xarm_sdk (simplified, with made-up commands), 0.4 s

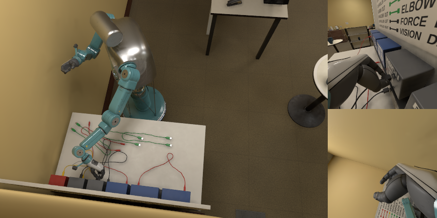R 371 107 525, -14 81 58, 99 17 0, 17, tips 15 24 125, 15 70 125, 7 43 74. L 473 698 170, 26 52 -82, 89 -45 0, 2, tips 16 -35 123, 16 -59 125, 7 -44 69. Base. Camera 105 1068 1781, -11 -36 -92, -92 39 -4
right.set_servo_cartesian([371.3, 107.4, 525.4, 0.4, -54.8, -80.5])
right.set_gripper_position(151)
right.move_thumb(14.6, 24.4, 124.5)
right.move_index(15.4, 69.6, 125.3)
right.move_middle(6.5, 43.3, 73.9)
left.set_servo_cartesian([472.5, 697.7, 170.4, -180.0, -35.3, 63.1])
left.set_gripper_position(16)
left.move_thumb(15.6, -34.7, 123.4)
left.move_index(15.7, -58.7, 125.1)
left.move_middle(6.8, -44.3, 69.3)
base.move(0.0, 0.0, 0.0)

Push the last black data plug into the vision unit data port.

right.set_servo_cartesian([372.1, 107.4, 525.4, 0.3, -54.8, -80.5])
right.move_thumb(14.8, 24.4, 124.6)
right.move_index(15.4, 69.3, 125.3)
right.move_middle(6.5, 43.3, 73.5)
left.set_servo_cartesian([478.7, 704.1, 171.9, -180.1, -35.4, 63.0])
left.set_gripper_position(0)
left.move_thumb(19.2, -65.6, 108.2)
left.move_index(22.7, -26.1, 107.2)
left.move_middle(6.8, -44.3, 65.8)
base.move(-0.1, -0.1, 0.0)
